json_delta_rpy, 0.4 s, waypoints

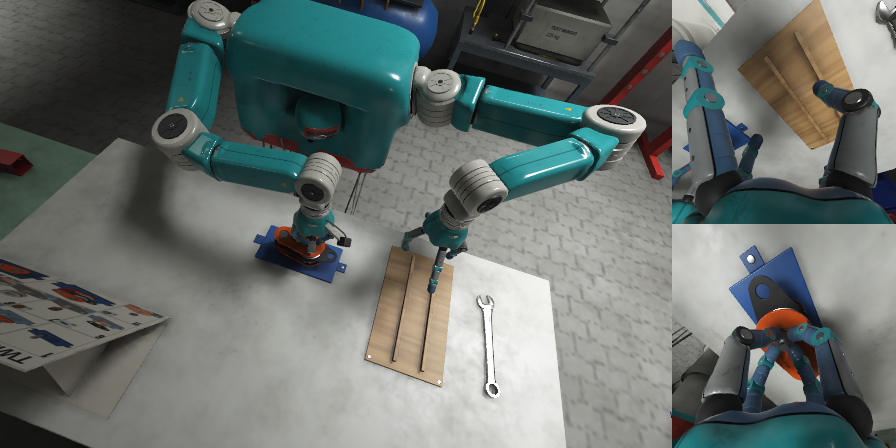R 368 102 81, 0 0 -100, 28 -96 0, 15, tips 0 -14 123, 14 0 123, 0 14 123, -14 0 123. L 331 357 136, 0 0 -100, -15 99 0, 82, tips 0 48 123, 92 0 112, 0 -48 123, -95 0 110. Base. Camera 731 187 703, -57 -6 -82, -29 95 13

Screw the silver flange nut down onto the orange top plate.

{"right": {"position": {"x": -0.6, "y": 0.1, "z": 1.4}, "rotation": {"roll": -0.1, "pitch": 0.2, "yaw": 15.1}, "grip": 0.15, "thumb": {"thumb_x": 0.0, "thumb_y": -2.2, "thumb_z": -0.3}, "index": {"index_x": 2.4, "index_y": 0.0, "index_z": 0.1}, "middle": {"middle_x": 0.0, "middle_y": 2.5, "middle_z": 0.2}, "ring": {"ring_x": -2.3, "ring_y": 0.0, "ring_z": 0.1}}, "left": {"position": {"x": 0.0, "y": -0.1, "z": 0.0}, "thumb": {"thumb_x": 0.0, "thumb_y": 0.2, "thumb_z": 0.0}, "index": {"index_x": 3.1, "index_y": 0.0, "index_z": -3.0}, "middle": {"middle_x": 0.0, "middle_y": -0.6, "middle_z": -0.1}, "ring": {"ring_x": -2.6, "ring_y": 0.0, "ring_z": -2.6}}}
